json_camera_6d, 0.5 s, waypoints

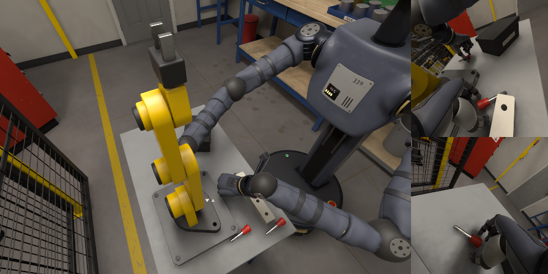R -134 107 837, 7 62 78, -69 -53 48, 26, tips 15 19 124, 15 75 125, 7 44 75, -10 40 66, -21 39 59. L 93 192 756, 11 51 85, 91 28 -29, 25, tips 15 -19 124, 15 -75 125, 6 -43 74, -9 -40 66, -21 -39 59. Camera 726, -4 -63 -77
{"right": {"position": [-0.134, 0.107, 0.837], "rotation": [-0.716, 0.577, -0.392, -0.694, -0.535, 0.481], "gripper": 0.026, "thumb": [0.015, 0.019, 0.124], "index": [0.015, 0.075, 0.125], "middle": [0.007, 0.044, 0.075], "ring": [-0.010, 0.040, 0.066], "little": [-0.021, 0.039, 0.059]}, "left": {"position": [0.093, 0.192, 0.756], "rotation": [0.390, -0.810, 0.437, 0.914, 0.285, -0.288], "gripper": 0.025, "thumb": [0.015, -0.019, 0.124], "index": [0.015, -0.075, 0.125], "middle": [0.006, -0.043, 0.074], "ring": [-0.009, -0.040, 0.066], "little": [-0.021, -0.039, 0.059]}}

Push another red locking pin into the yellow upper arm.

{"right": {"position": [-0.134, 0.107, 0.837], "rotation": [-0.717, 0.577, -0.393, -0.694, -0.535, 0.482], "gripper": 0.005, "thumb": [0.015, 0.031, 0.125], "index": [0.016, 0.059, 0.125], "middle": [0.007, 0.044, 0.074], "ring": [-0.010, 0.041, 0.066], "little": [-0.022, 0.039, 0.059]}, "left": {"position": [0.093, 0.192, 0.756], "rotation": [0.391, -0.804, 0.447, 0.915, 0.287, -0.285], "gripper": 0.006, "thumb": [0.015, -0.031, 0.124], "index": [0.015, -0.062, 0.125], "middle": [0.006, -0.043, 0.073], "ring": [-0.009, -0.040, 0.066], "little": [-0.021, -0.039, 0.059]}}
